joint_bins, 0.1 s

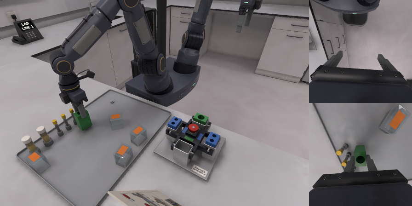R joints 72 4 -33 102 9 56 -16, -12 -584 990, 0 0 -100, 100 -3 0, 34. L joints -45 8 -13 86 -15 98 32, 355 124 1226, 0 0 -100, 0 100 0, 110. Torso joints 530. Base. Camera 584 -817 1471, -50 60 -62, 78 63 -2

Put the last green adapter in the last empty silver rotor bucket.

126 121 129 123 122 138 128 63 128 128 128 128 128 128 128 255 128 128 128 128
